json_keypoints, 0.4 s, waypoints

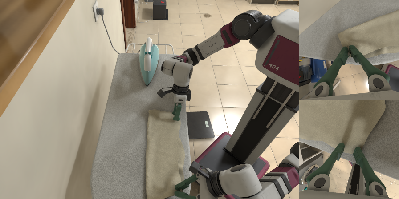R 385 -252 901, 23 16 -96, -68 -68 -28, 27. L 632 -16 947, 46 -54 -70, -76 -65 0, 2. Camera 858 88 1642, -45 -49 -75, -74 68 0
{"right": {"points": [357.6, -271.3, 1016.6, 401.4, -236.5, 907.9, 369.3, -268.4, 894.9]}, "left": {"points": [577.1, 49.0, 1031.1, 624.1, -23.0, 946.7, 640.7, -9.0, 946.7]}}

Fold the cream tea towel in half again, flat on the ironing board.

{"right": {"points": [357.8, -273.0, 1026.7, 403.0, -237.5, 918.2, 367.7, -273.3, 904.3]}, "left": {"points": [577.3, 48.3, 1031.0, 624.9, -23.1, 946.5, 640.2, -10.1, 946.6]}}
